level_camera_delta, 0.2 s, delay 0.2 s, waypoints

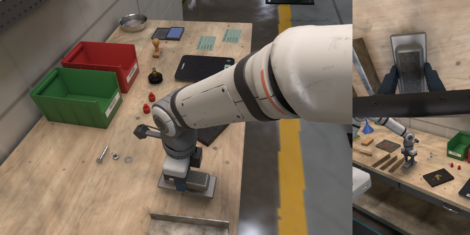R -24 536 318, 0 100 0, 26 0 96, 44. Camera 590, -6 71 70, 100 8 0

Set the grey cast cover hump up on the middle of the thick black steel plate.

R500467500500500500490
